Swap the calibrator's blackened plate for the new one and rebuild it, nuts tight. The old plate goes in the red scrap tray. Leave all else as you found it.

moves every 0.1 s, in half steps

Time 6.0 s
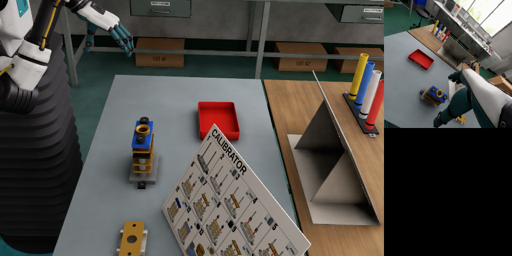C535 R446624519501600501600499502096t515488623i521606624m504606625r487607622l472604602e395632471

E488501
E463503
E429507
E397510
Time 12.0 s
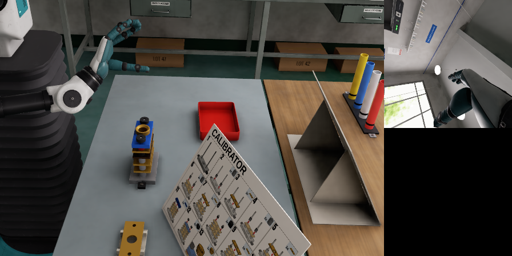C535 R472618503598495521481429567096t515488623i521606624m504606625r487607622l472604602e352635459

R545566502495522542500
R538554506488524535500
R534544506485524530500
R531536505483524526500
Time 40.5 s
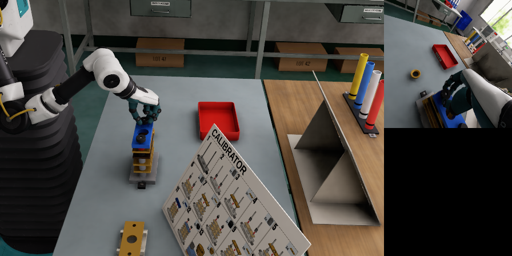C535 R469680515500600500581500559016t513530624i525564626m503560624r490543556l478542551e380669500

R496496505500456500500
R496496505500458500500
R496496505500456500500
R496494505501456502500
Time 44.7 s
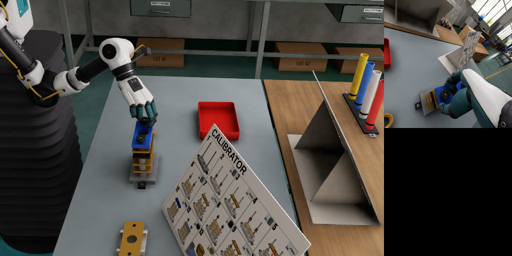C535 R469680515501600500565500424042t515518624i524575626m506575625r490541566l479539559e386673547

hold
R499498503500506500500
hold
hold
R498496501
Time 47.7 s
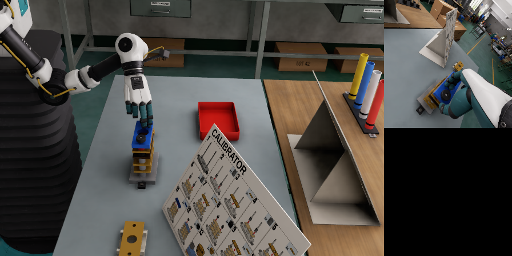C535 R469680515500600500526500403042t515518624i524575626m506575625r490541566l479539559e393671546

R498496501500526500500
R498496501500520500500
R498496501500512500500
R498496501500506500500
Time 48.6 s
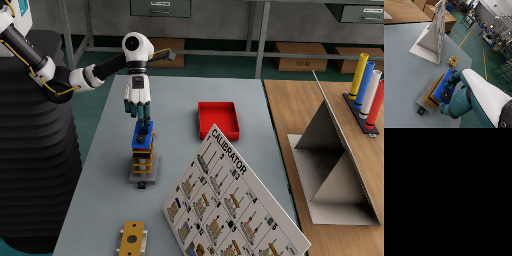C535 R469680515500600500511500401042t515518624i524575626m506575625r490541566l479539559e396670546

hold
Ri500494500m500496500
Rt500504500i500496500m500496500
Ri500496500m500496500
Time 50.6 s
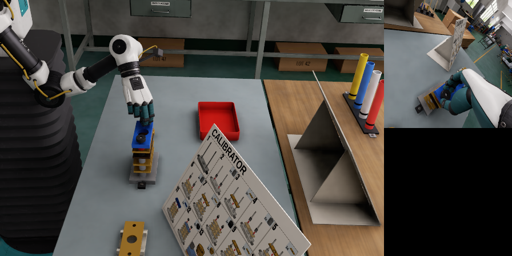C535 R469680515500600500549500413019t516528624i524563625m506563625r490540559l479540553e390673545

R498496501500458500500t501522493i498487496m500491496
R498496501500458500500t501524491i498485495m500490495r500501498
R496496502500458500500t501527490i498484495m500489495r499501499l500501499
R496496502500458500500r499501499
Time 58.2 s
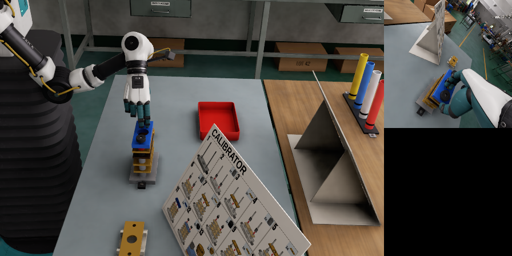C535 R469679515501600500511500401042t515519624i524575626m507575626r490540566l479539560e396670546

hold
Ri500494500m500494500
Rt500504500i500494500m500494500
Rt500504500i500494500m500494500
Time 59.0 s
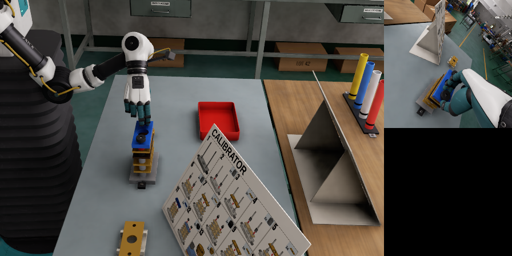C535 R469679515501600500511500401024t515524625i524562626m507563626r490540566l479539560e396670546

Rt501514497i499495498m499494497r500500499l500501499
R497498504500498500500t502522494i498492497m499490496r500500497l500500497
R497496504500494500500t502522494i498490497m499489496
R497496504500484500500i498489497m500489496r500500497l501500497
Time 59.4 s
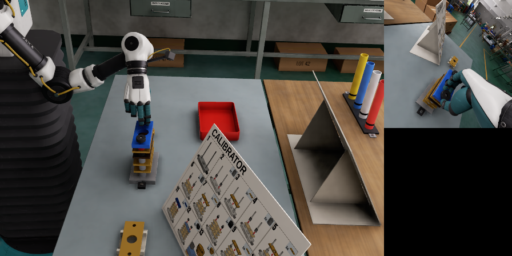C535 R469680515500600500513500401020t515527624i524562626m506562626r490540564l479539558e396670546

R496496502500476500500i498489496r500500497l501501497
R496496502500468500500t501520494
R496496502500462500500t501521493i498488496m500488495r500500497l500500498
R497496504500458500500r500500497l500500498
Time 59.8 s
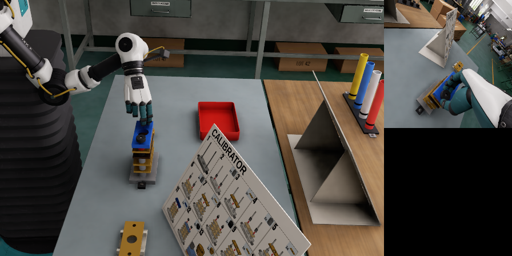C535 R469680515500600500532500405020t516527624i524562626m506562626r490540561l479540555e392672546

R497496504500458500500t501524492i498487496m499487495l500500498
R497496504500458500500t501527491i497486495m499486494r500501497l500501498
R497496504500458500500t501528490i497485494m499485493
R496496502499458498500l500501499
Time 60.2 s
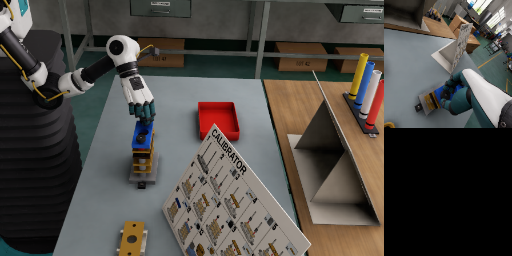C535 R469680515500600500558500418019t515528624i524562626m506562626r490541557l479540552e388674543

R496496502500458500500r499501499l500501499
R496496502500458500500
R496496502500458500500
R496496502500458500500r500502499
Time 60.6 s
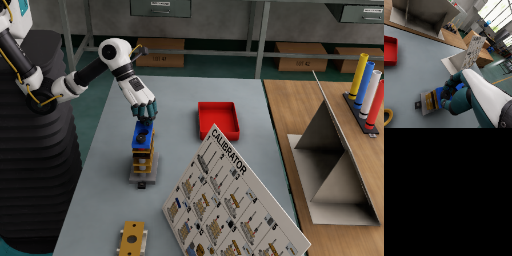C535 R469680515500600500578500437019t515528624i524562625m506562626r490542556l478541551e384676538

R496496502500458500500
R496496502500458500500
R496496502502458499500
R496496502502458499500
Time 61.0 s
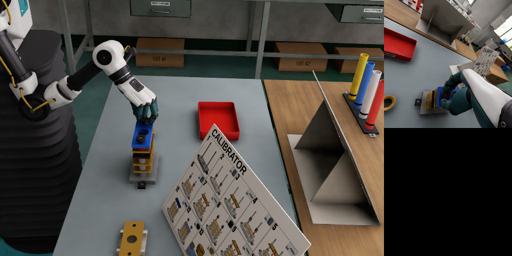C535 R469680515500600500592500462019t515528624i524562625m506562626r490543556l478541551e382677529

R496496502500458500500
R496496502500458500500
R496496502500458500500
R496496500500458500500
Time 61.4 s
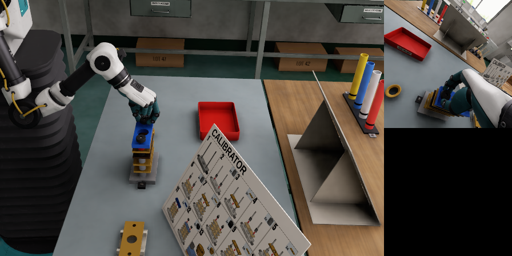C535 R469680515500600500599500489019t515528624i524562625m506562626r490543556l478541551e379676517

R496496500500458500500
R496498500500458500500
R496498500503458501500
R496496500503458501500
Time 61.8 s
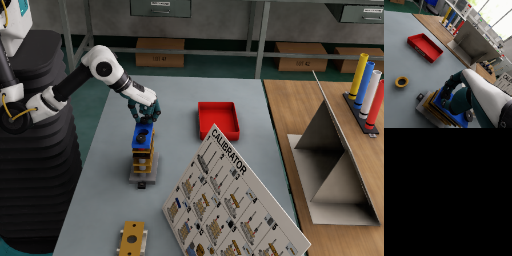C535 R469680515500600500598500518019t515528624i524562625m506562626r490543556l478541551e377672503

R497496499501458502500
R498496501500458500500
R498496501500458500500
R497496499500458500500
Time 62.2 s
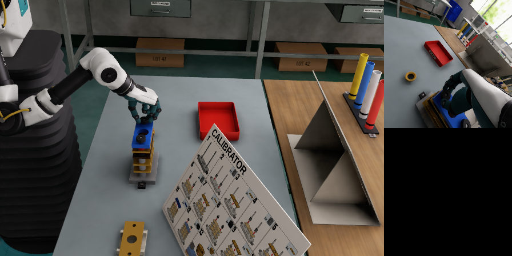C535 R469679515500600500591500541019t515528624i524562625m506562626r490543556l478541551e378666492

R497496499500458500500
R497496499500458500500
R497496499500458500500
R498496501500458500500
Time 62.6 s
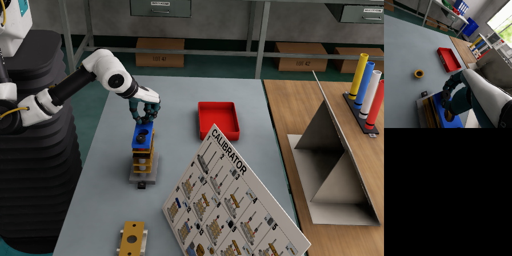C535 R469679515500600500573500568019t515528624i524562625m506562626r490543556l478541551e380662486

R498496501500458500500
R498496501501458502500
R497496499501458502500t502524491i497486495m499486494
R497496499500458500500t503527490i497485495m499485493
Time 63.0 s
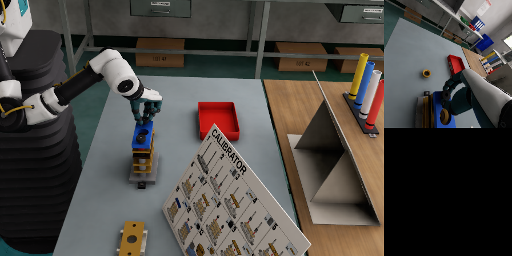C535 R469679515500600501551500586019t514528624i524562625m506562626r490543556l478541551e385659486

R497496499500458500500
R497496499500458500500
R498496501498458501500
R498496501498460501500
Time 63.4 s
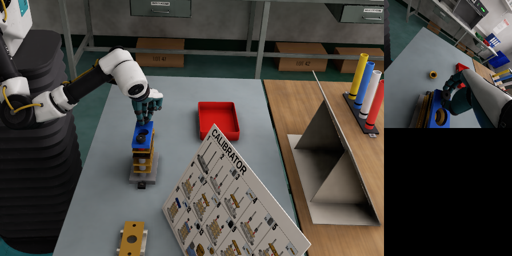C535 R469679515500600501528499596019t515529624i524562626m506562626r490543556l478541551e391658489

R498496501498464501500
R500496500500472500500t501524492i498486495m500487494
R500496500500480500500t501520494i498487496m500488495
R499496498500488500500t501523492i497486495m500487494
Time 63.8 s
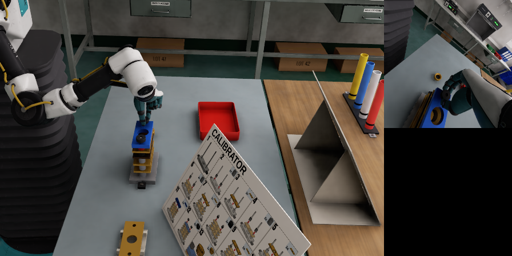C535 R469679515500600501505499600019t515528624i525562626m506562626r490543556l478541551e397657493

Rt501526491i497485495m500486494
Rt502527490i497484494m500485493
Rm499485493
hold
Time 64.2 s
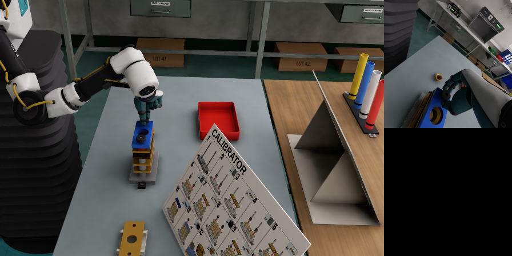C535 R469679515500600501502499600019t515529624i524562626m506563626r490543556l478541551e398657493

Rt501520493i497488496m499488495
R498496501497510499500t500507499i499496499m501496499
R498496501498520501500t500499500i500501500m501501500
R497496499500534500500t500497500i500503500m501503500
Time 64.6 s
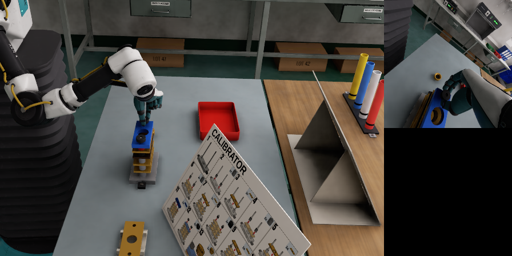C535 R469679515499600500510500599022t514527624i525564626m507565626r490543556l478541551e396657492

R499498498500548500500t501495500i500505500m500505500
R498498501499562498500t501488500i500513499m500512499r500498504l500500503
R498496501499570498500t501492500i499513499m499512498r500499503l500499503
R497496504500574500500t500496500i499509499m499507499r500498507l501498506
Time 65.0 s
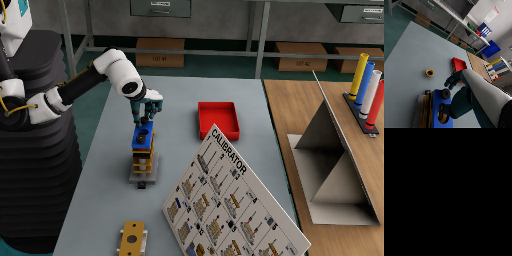C535 R469679514500600500550500587044t515518624i524577625m507577625r490542559l478541554e387658486

R497496504500574500500i499501500m500501500r500499504
R498498505500574500500t500501500i500498500m500498500r500500504l500500503
R498498505499572498500i500497500m500498500r500500502l500500502
R498498505499574498500r500500502l500500502
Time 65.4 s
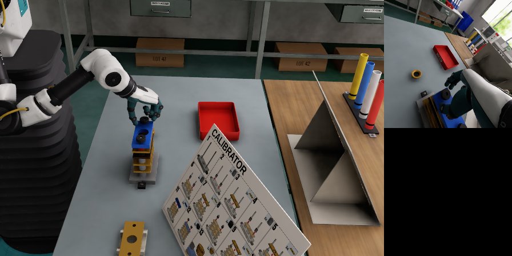C535 R469679515500600500585500553042t515518624i524576625m506576625r490541564l479540558e379663488

R499498503500574500500
R499498503500574500500r500500502
R499496503498572501500r500499501
R499498503498572501500r500499501
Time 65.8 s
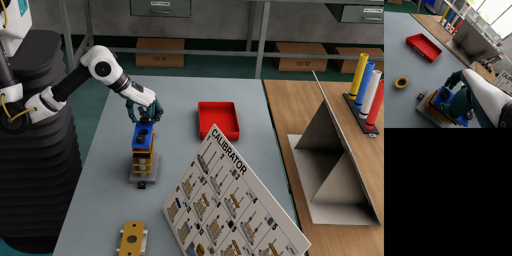C535 R469679515501600501600499505042t515518624i524575625m506575625r490540566l479540559e377673505

R499498503498574501500
R499500503498574501500
R500498504498572501500
R500498504499572503500
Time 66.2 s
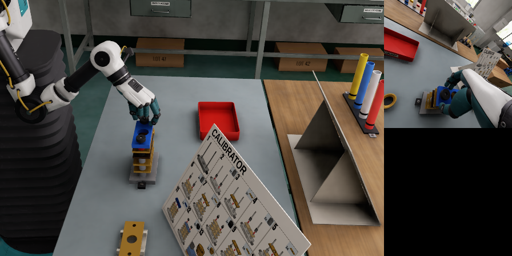C535 R469679515501600501590499457042t515518624i524575625m506575625r490540566l479540559e381677527

R499498503499574503500
R499498503499574503500
R500498504498574501500
R502498504498572501500
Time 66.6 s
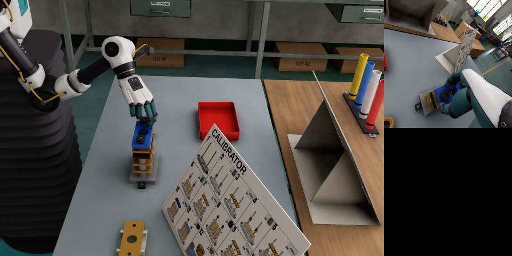C535 R469679515501600501558500419042t515518624i524575625m506575625r490540566l479540559e387675541

R499498503499572503500
R498498501499566503500
R499496503498556501500
R499496503500542500500
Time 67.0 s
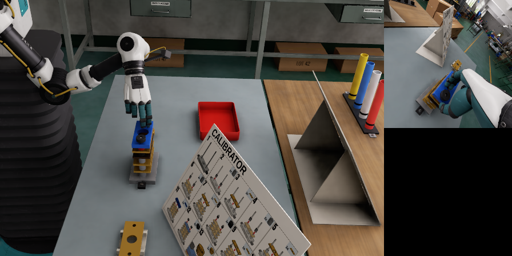C535 R469679515500600500524500403042t515518624i524575625m506575625r490540566l479540559e394671546

R499496503500528500500
R498496501500514500500
hold
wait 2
R497498504t500505500i500496500m500495500
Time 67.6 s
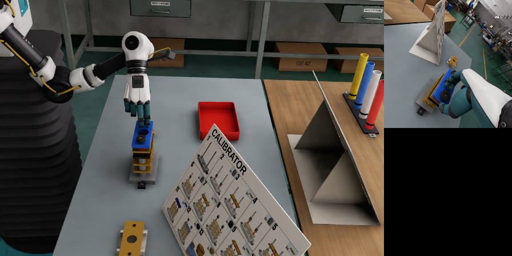C535 R469679515500600500511500401042t515518624i524575625m506575625r490540566l479540559e396670546

hold
Ri500496500m500495500
R498498501t500504500i500496500m500495500
Rt500504500i500496500m500495500
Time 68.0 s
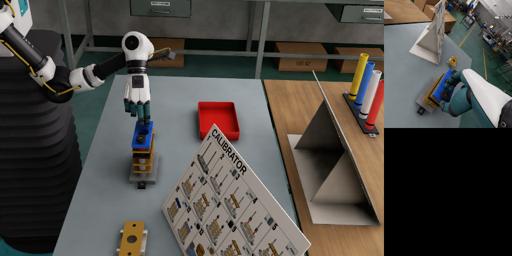C535 R469679515500600500511500401031t515523624i524570625m506569625r490540566l479540559e396670547

Rt500504500i500496500m500495500
Rt500504500i500496500m500495500
Rt500499500i500496500m500495500
Ri500496500m500501500
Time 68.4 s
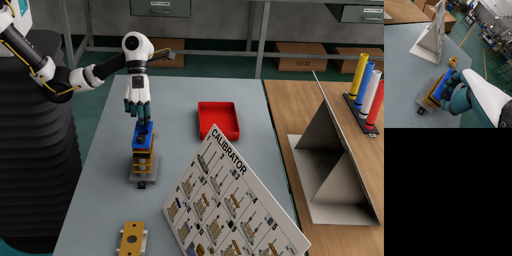C535 R469680515500600500511500401024t515526625i524566625m506564626r490540566l479540559e396670546

Ri500496501m500501500
Rt500502499i500501500m500499499
Rt501512498i499496499m500493498r500500499l500500499
R497496504500498500500t501520495i499492497m500489496r500500497l500500497
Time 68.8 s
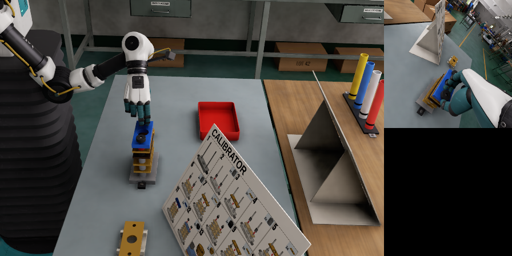C535 R469680515500600500511500401022t516527624i523564625m506564625r490540565l479540559e396670546

R497496504500492500500t501517495
R498496501500484500500t501519494i499491497m499490496r500500497l501501497
R498496501500476500500m499489496r500500497l501501498
R498496501500468500500i498491497l501501498
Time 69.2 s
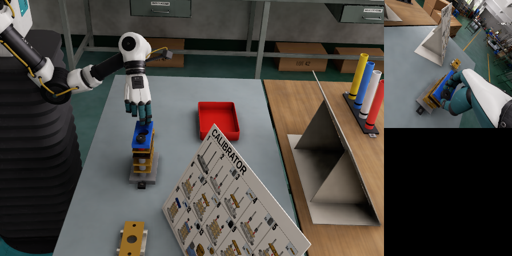C535 R469680515500600500523500403020t516528624i524563625m506563625r490540561l479540555e395671546

R498496501500462500500t501520494r500500497l500500498
R498496501500460500500i498490497l500500498
R498496501499458498500t501521493m500489495r500501497l500500498
R496496502499458498500t501522493l500501498
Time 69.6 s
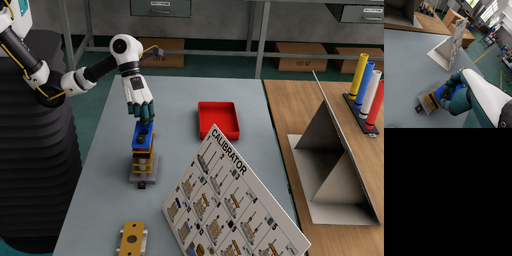C535 R469680515500600500549500413020t516528624i523563625m506563625r490541558l479541553e390673545

R496496502500458500500r500501498
R496496502500458500500t501523492i499489496m499488495r500501498l500501499
R496496502500458500500t501524492
R496496502500458500500t501527490i498488495m499487494r499501499
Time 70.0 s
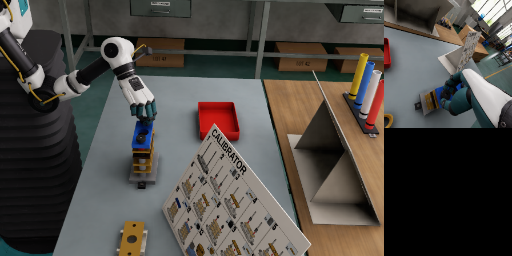C535 R469680515500600500569500427019t516528624i524563625m506563625r490541556l478542551e386675541

R498496501500458500500r499502499
R496496502500460500500
R496496502502460499500t501526491
R498496501502458499500
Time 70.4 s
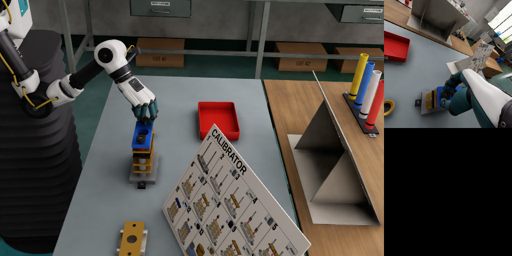C535 R469680515500600500588500452019t516529624i524563625m506563625r490543556l478542551e383677533

R498496501500458500500
R498496501499458498500
R498496501500458500500
R498496501500458500500
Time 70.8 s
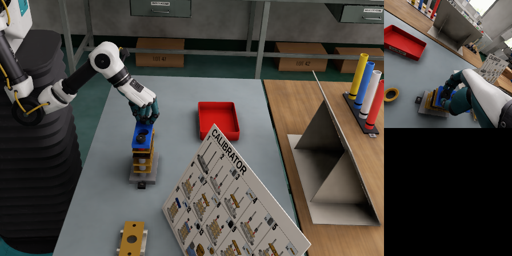C535 R469680515500600500598500479019t516529624i524563625m506562625r490543556l478542551e380677523

R498496501500458500500
R498496501502458499500t500525491i498487496
R498496501502458499500
R497496504502458499500
